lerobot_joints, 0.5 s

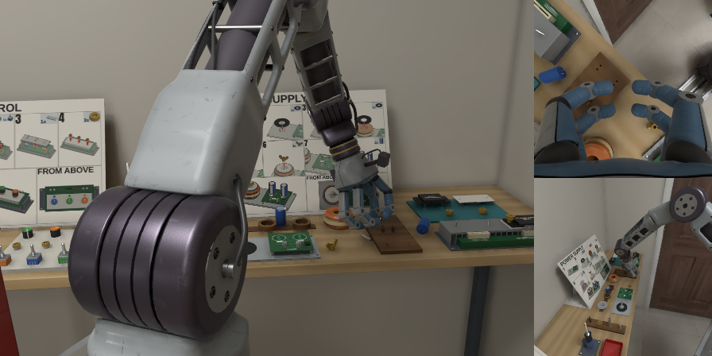R joints -10 46 90 -32 54 -137, 899 1 56, -2 -44 -90, -98 18 -7, 22, tips 19 -19 131, 18 19 131, -18 19 130, -18 -19 130. Torso joints 380. Base. Camera -15 -300 476, 81 49 -32, 51 -86 -2
{"j1.pos": -10.3, "j2.pos": 45.9, "j3.pos": 90.4, "j4.pos": -31.7, "j5.pos": 54.3, "j6.pos": -137.2, "grip.pos": 18, "thumb_x.pos": 18.6, "thumb_y.pos": -19.2, "thumb_z.pos": 130.8, "index_x.pos": 18.4, "index_y.pos": 19.0, "index_z.pos": 130.5, "middle_x.pos": -18.4, "middle_y.pos": 18.9, "middle_z.pos": 130.3, "ring_x.pos": -18.4, "ring_y.pos": -18.6, "ring_z.pos": 130.2, "t1.pos": 380.0, "forward.pos": 0.0, "left.pos": 0.0, "turn_left.pos": 0.0}

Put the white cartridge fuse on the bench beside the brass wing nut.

{"j1.pos": -12.5, "j2.pos": 50.0, "j3.pos": 83.9, "j4.pos": -35.2, "j5.pos": 53.7, "j6.pos": -141.6, "grip.pos": 18, "thumb_x.pos": 18.6, "thumb_y.pos": -19.0, "thumb_z.pos": 130.8, "index_x.pos": 18.4, "index_y.pos": 18.5, "index_z.pos": 130.4, "middle_x.pos": -18.4, "middle_y.pos": 18.5, "middle_z.pos": 130.2, "ring_x.pos": -18.4, "ring_y.pos": -18.1, "ring_z.pos": 130.4, "t1.pos": 380.0, "forward.pos": -0.2, "left.pos": -0.2, "turn_left.pos": 0.0}
